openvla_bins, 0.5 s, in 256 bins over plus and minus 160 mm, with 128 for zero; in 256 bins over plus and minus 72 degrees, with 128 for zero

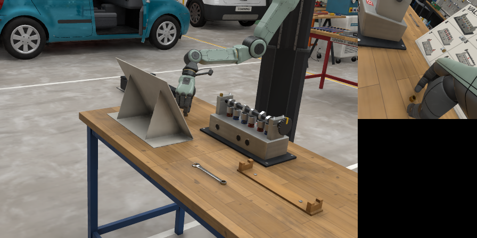R 37 -38 2010, -7 93 35, -26 32 -91, 17, tips 20 31 149, 21 82 150, 8 52 89, -13 48 79. Base. Camera 1549, 7 -93 -35

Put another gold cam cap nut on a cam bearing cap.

128 132 128 128 128 128 20 128 132 128 128 124 128 128 128 128 128 128 128 128 128 128
